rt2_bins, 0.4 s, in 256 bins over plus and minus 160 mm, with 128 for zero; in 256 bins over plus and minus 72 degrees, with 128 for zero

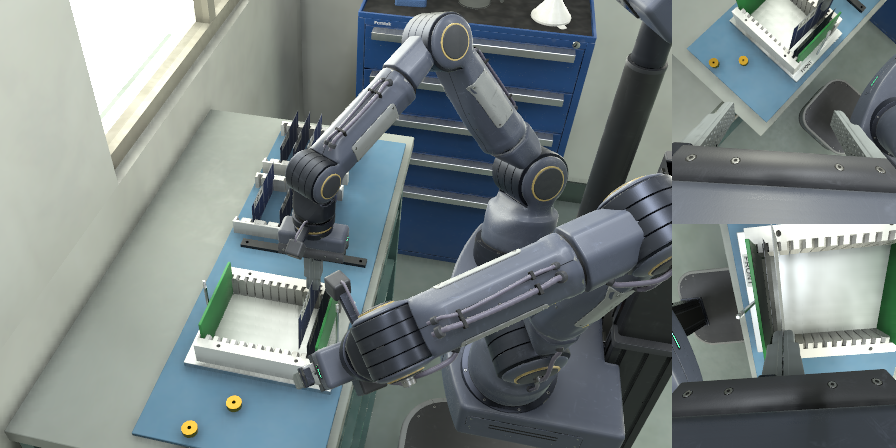R 413 100 143, 0 8 -100, 100 0 0, 0. L 310 352 272, 33 -42 -85, -79 -61 0, 110. Base. Camera 197 908 1058, 16 -72 -68, -98 -22 0

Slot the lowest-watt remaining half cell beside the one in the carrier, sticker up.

0 128 126 117 128 128 128 255 128 128 128 128 128 128 0 128 128 128
